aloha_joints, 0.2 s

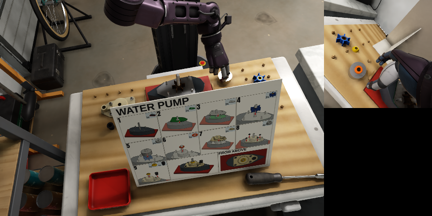R joints 100 30 -122 126 42 -72 112, 454 -54 85, 0 1 -100, 100 -2 0, 60, tips 13 3 104, 20 76 106, 5 76 105, -9 34 55, -18 33 50. Torso joints 691. Base. Camera 846 -350 737, -46 8 -88, 37 92 -11
[1.748, 0.531, -2.136, 2.194, 0.727, -1.255, 1.949, 0.75, 0.013, 0.003, 0.104, 0.020, 0.076, 0.106, 0.005, 0.076, 0.105, -0.009, 0.034, 0.055, -0.018, 0.033, 0.050, 0.691, 0.000, 0.000, 0.000]

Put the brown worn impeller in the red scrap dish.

[1.835, 0.691, -2.145, 2.266, 0.786, -1.257, 1.886, 0.75, 0.013, 0.003, 0.104, 0.020, 0.076, 0.106, 0.005, 0.076, 0.105, -0.009, 0.034, 0.055, -0.017, 0.033, 0.050, 0.691, 0.000, 0.000, 0.000]
